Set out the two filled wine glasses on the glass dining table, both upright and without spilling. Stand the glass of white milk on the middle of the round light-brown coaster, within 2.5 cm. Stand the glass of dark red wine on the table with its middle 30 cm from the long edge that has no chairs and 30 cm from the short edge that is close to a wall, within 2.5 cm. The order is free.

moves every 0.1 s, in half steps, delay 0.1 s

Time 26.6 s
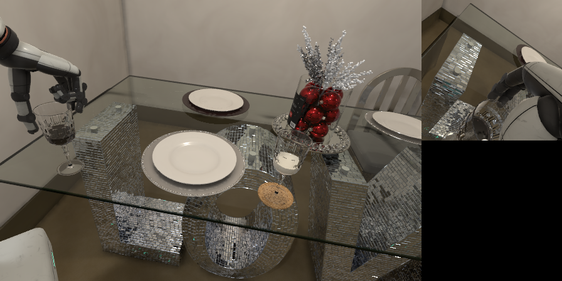C533 R404579388492600502531501595102t521504677i534627678m509627678r486557594l470555585e416496253

Ri500496500m500495500
Rt500504500i500496500m500495500
Rt500504500i500496500m500495500
Ri500496500m500495500
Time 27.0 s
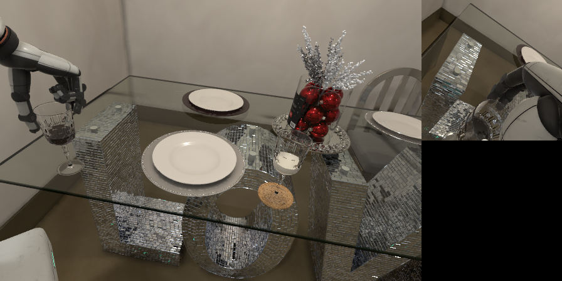C533 R404579388492600502531501595093t521508677i533623678m509622678r486557594l470555585e416496253

Rt500504500i500496500m500495500
Rt500504500i500496500m500495500
Rt500504500i500496500m500494500
Rt500504500i500495500m500494500
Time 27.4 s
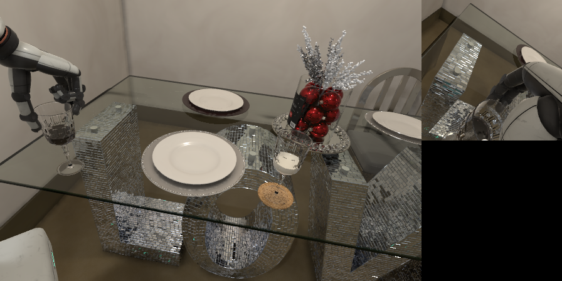C533 R404579388492600502531501595083t521513677i533618678m509615678r486557594l470555585e416496253

Rt500504500i500495500m500494500
Rt500504500i500495500m500494500
Rt500504500i500495500m500499500
Rt500499500i500495500
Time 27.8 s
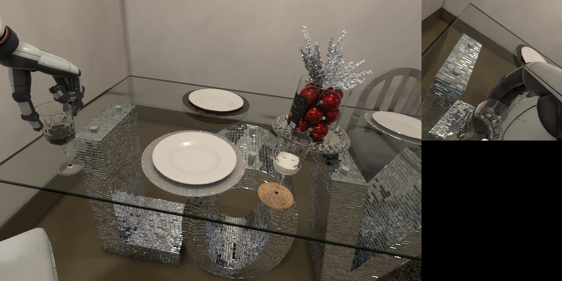C533 R404579388492600502531501595072t521516677i533612678m508609679r486557594l470555585e416496253

Ri500495500
Rt500504500i500498500m500496499
Rt501513499i500497499m500493498r500500497l500501497
Rt501520498i499494499m500491498r500500496l501500496
